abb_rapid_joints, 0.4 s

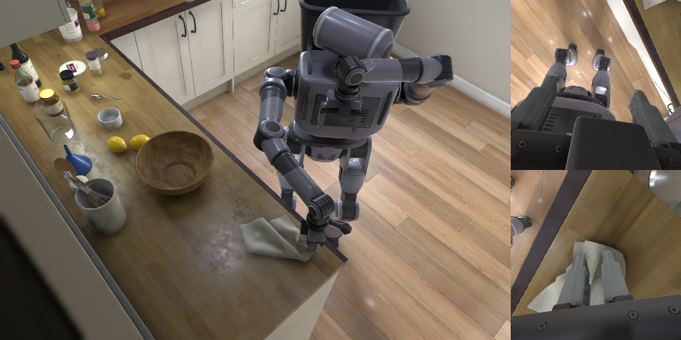R joints 95 6 -104 46 -79 82 -51, 596 -105 45, 5 -1 -100, 100 -1 5, 20. L joints 141 -5 -99 68 -38 98 -108, 337 -58 332, 0 0 -100, 0 -100 0, 94. Torso joints 387. Camera 1218 -272 1193, -62 -2 -78, -7 100 2
T_ROB_R: MoveAbsJ [95.3,6.5,-104.2,46.1,-79.2,81.9,-50.9], vmax, fine, tool0;
T_ROB_R: g_MoveTo 19.6;
T_ROB_L: MoveAbsJ [141.0,-4.6,-99.1,68.0,-38.1,98.1,-107.8], vmax, fine, tool0;
T_ROB_L: g_MoveTo 94.0;
Set_torso [386.9];

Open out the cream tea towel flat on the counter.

T_ROB_R: MoveAbsJ [92.6,5.1,-105.0,44.8,-80.2,79.4,-50.2], vmax, fine, tool0;
T_ROB_R: g_MoveTo 19.4;
